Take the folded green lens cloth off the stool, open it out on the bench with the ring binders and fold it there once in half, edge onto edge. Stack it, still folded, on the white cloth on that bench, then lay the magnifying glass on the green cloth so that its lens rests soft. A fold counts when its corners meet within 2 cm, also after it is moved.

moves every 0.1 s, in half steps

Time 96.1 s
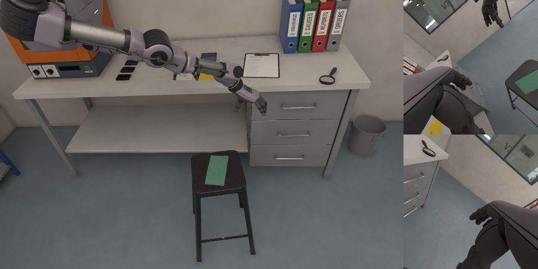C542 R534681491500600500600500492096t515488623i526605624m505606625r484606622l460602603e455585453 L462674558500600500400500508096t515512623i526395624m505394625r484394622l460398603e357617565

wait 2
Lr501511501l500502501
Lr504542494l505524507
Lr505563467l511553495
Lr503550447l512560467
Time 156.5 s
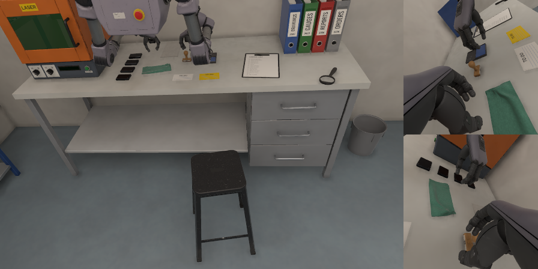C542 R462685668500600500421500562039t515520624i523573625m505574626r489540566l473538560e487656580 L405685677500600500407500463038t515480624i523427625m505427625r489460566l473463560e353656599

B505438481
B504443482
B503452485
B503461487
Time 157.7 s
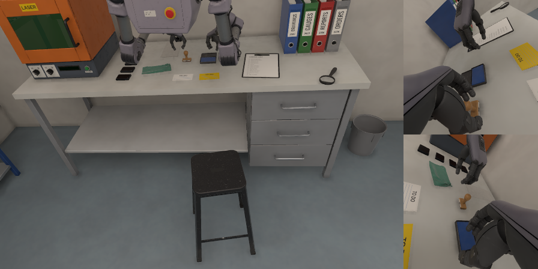C542 R500685662500600500426500567039t515520624i523573625m505574626r489540566l473538560e518656572 L444685674500600500405500469038t515480624i523427625m505427625r489460566l473463560e387656600

L477502500500504500500t500502500i500498500m500498500
L451506499500506500500
L422510498500510500500
L408512496500512500500
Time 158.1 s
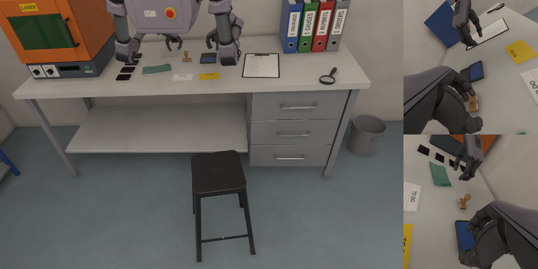C542 R500685662500600500426500567039t515520624i523573625m505574626r489540566l473538560e519656572 L435686674500600500404500474041t515481624i523425625m505425625r489460566l473463560e377654601

L398514495501512498500
L393516496501514498500
L391516496500514500500
L391514498500514500500
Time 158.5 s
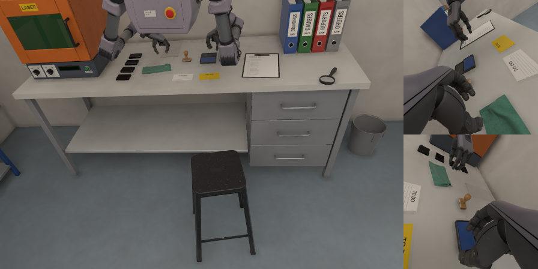C542 R500685662500600500426500567039t515520624i523573625m505574626r489540566l473538560e519656572 L413689673501600501401501483041t515481624i523425625m505425625r489460566l473463560e357646600

L391514498498514499500
L393516496498514499500
L393520496500514500500
L402528496502512501500
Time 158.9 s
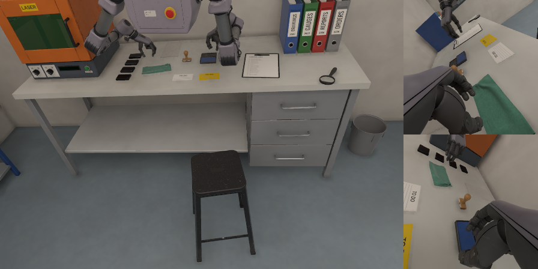C542 R500685662500600500426500567039t515520624i523573625m505574626r489540566l473538560e519656572 L390693672502600500400502494041t515481624i523425625m505425625r489460566l473463560e343636599

L436554497499508502500
L473578499499504502500
L496580499
L501562498
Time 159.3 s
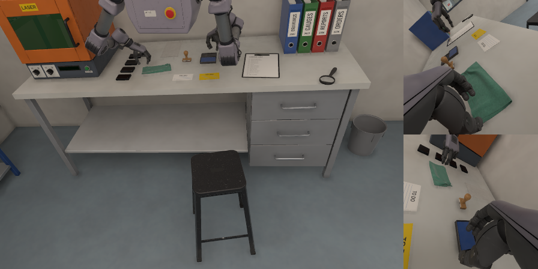C542 R500685662500600500426500567039t515520624i523573625m505574626r489540566l473538560e519656572 L381706671502600500400502498041t515481624i523425625m505425625r489460566l473463560e346638600

L500544500
L502532501
L502522501
L500516500
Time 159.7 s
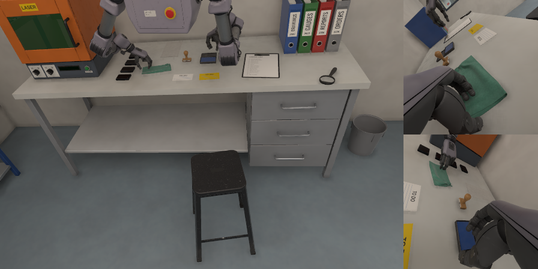C542 R500685662500600500426500567039t515520624i523573625m505574626r489540566l473538560e519656572 L381714671501600500400501497041t515481624i523425625m505425625r489460566l473463560e350641601

hold
L500504500
Lt500500501m500500501
hold
Lt500499500i500501500m500501500
L502504499t500495500i500504500m500504500
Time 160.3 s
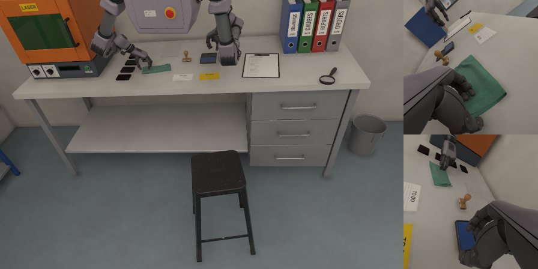C542 R500685662500600500426500567039t515520624i523573625m505574626r489540566l473538560e519656572 L381714672501600500400501497040t515481624i523425625m505426625r489460566l473463560e350641601

L505502497m500505500
L507502498i500504500
L509502498t500495500i500504500m500505500
L508502500t500495500i500504500m500505500
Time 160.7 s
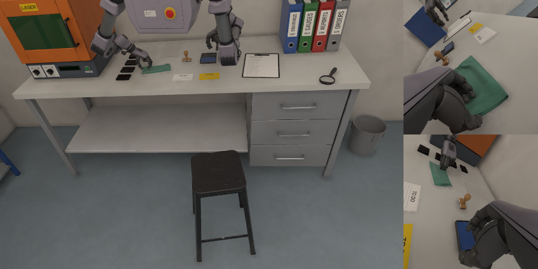C542 R500685662500600500426500567039t515520624i523573625m505574626r489540566l473538560e519656572 L382714672501600500400501497029t515476625i522431625m505432625r489460566l473463560e351642601

L508502500t500495500i500504500
L509502498t500495499i500504500m500504500
L509502498t500495499i500504500m500504500
L509502498t500495500i500504500m500504500
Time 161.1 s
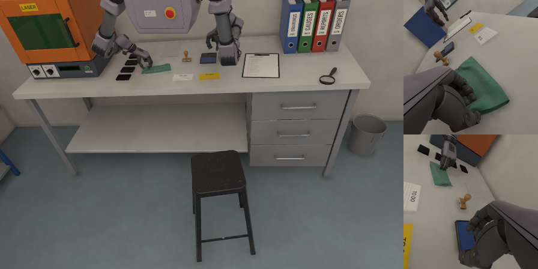C542 R500685662500600500426500567039t515520624i523573625m505574626r489540566l473538560e519656572 L384714672501600500400501497018t515471624i522437625m505438625r489460566l473463560e352642601

L506502500i500503500m500504500
L506500500t500497501i500503501m500504501
L508502500t500495500i500503501m500504501
L509502498t500494499i500504500m500505500
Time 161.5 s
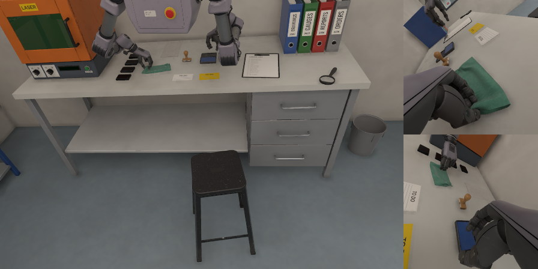C542 R500685662500600500426500567039t515520624i523573625m505574626r489540566l473538560e519656572 L385714672501600500400501497009t515467625i521442625m505443625r489460566l473463560e352643601

L509502498t500493500i500505500m500505500
L506502500t500495500i500505500m500505500
L506502500t500496500i500504500m500505500
L504502499t500494500i500505500m500505500
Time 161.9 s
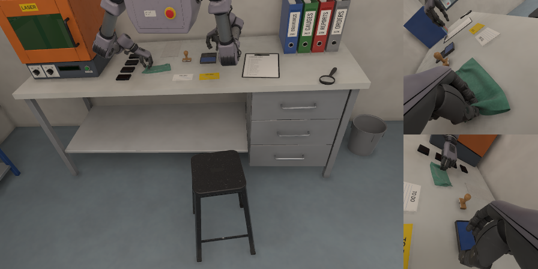C542 R500685662500600500426500567039t515520624i523573625m505574626r489540566l473538560e519656572 L387714672501600500400501497000t515463625i521447625m505449626r489460566l473463560e353643601

Lt500492500i500505500m500506500
Lt500496499i499506499
L501502498t502481494i499510497m500509496r500499499l500500499
L502492499t504467486i499516493m500515491r500500497l500500497
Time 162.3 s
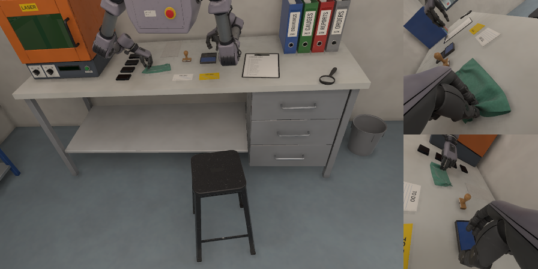C542 R500685662500600500426500567039t515520624i523573625m505574626r489540566l473538560e519656572 L387714672501600500400501497000t514464626i521450626m505451627r489460565l473463559e353643601

L506480500t506457479i498520490m500519488
L508466500r500500497l500500497
L508464500r500500497l500500498
L506476502l500500498
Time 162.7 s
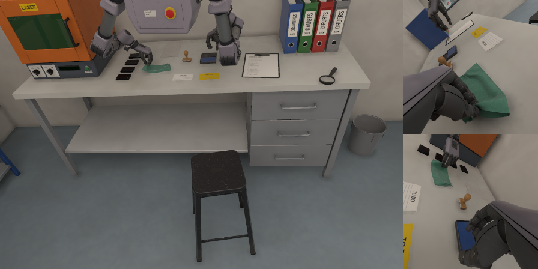C542 R500685662500600500426500567039t515520624i523573625m505574626r489540566l473538560e519656572 L389707672501600500400501497000t515463626i521449626m505451627r489460561l473463556e351642600

Lr500500497l500500498
Ll500500498
L500500500r500499497l500499498
Ll500499498
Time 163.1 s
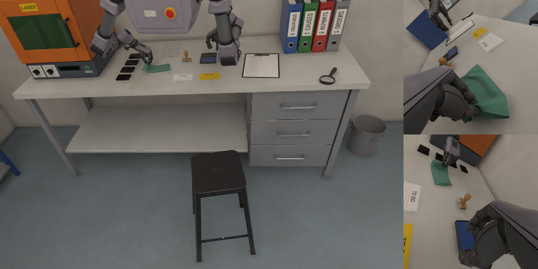C542 R500685662500600500426500567039t515520624i523573625m505574626r489540566l473538560e519656572 L389707672501600500400501497000t515463626i521449626m505451627r488459558l473462553e350642600

L506490500500496500500r500499498
L518470501500488500500r500499499l500499499
L532448502500480500500r500499499l500499499
L545430504500472500500r500498499
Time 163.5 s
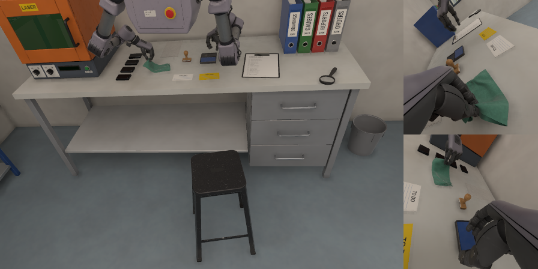C542 R500685662500600500426500567039t515520624i523573625m505574626r489540566l473538560e519656572 L394699672501600500401501487000t514463626i521449626m505451627r488458556l472461552e348640598

L549418509500468500500l500499499
L547416517501466498500
L542416530501462498500
L535420538498462499500
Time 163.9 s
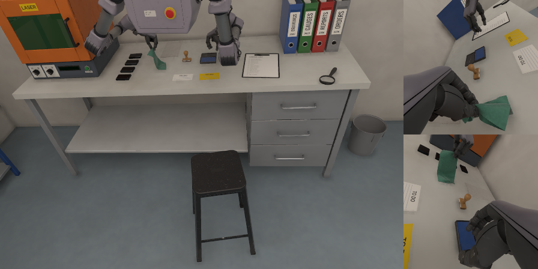C542 R500685662500600500426500567039t515520624i523573625m505574626r489540566l473538560e519656572 L403682677501600501408501462000t514463626i521449626m505451627r488457556l472460551e345638599

L531426546498464499500
L530424549500462500500
L528436557501464498500
L525456575500466500500
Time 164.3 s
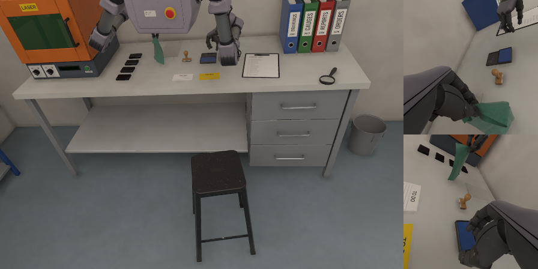C542 R500685662500600500426500567039t515520624i523573625m505574626r489540566l473538560e519656572 L409667688501600500421501439000t514463626i521449626m505451627r488457556l472460551e348637607

L522476595500466500500
L518490604500468500500
L515500607500470500500
L513504607499472502500
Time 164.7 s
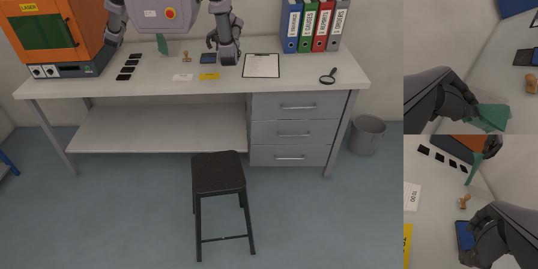C542 R500685662500600500426500567039t515520624i523573625m505574626r489540566l473538560e519656572 L413666710501600500436500423000t514463626i521449626m505451627r488457556l472460551e362640622

L514504609501470502500
L514504609502470501500
L513504605502472501500
L513504607502472501500
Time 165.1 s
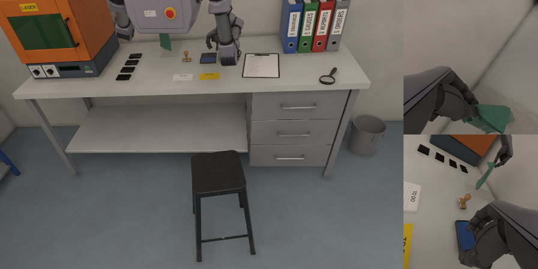C542 R500685662500600500426500567039t515520624i523573625m505574626r489540566l473538560e519656572 L416666732501600499454500411000t514463626i521449626m505451627r488457556l472460551e376637636

L513504607501472502500
L511504604501472502500
L512504596502474501500
L510506579502482501500
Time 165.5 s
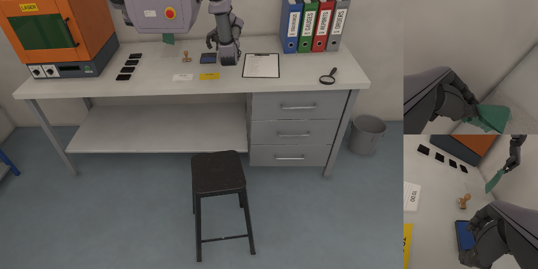C542 R500685662500600500426500567039t515520624i523573625m505574626r489540566l473538560e519656572 L418666753501600499472499404000t514462626i521449626m505451627r488457556l472460551e389625652

L505512559501490502500
L504524540501496502500
L501536521
L498546493
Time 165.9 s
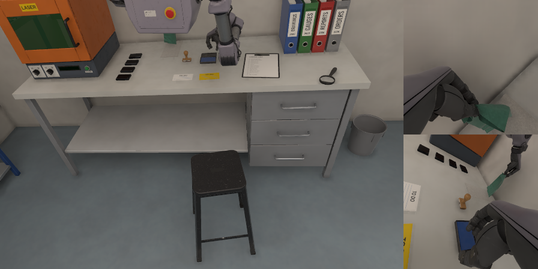C542 R500685662500600500426500567039t515520624i523573625m505574626r489540566l473538560e519656572 L419671761500600499475499403000t514462626i521449626m505451627r488457556l472460551e394613660

L497550472
L497554464
L496554462
L495554457
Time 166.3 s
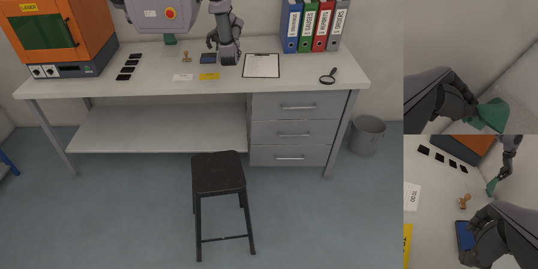C542 R500685662500600500426500567039t515520624i523573625m505574626r489540566l473538560e519656572 L418682753500600500475500403000t514462626i521449626m505451627r488457556l472460551e392623654

L496554453
L496552451
L495552451
L495548451
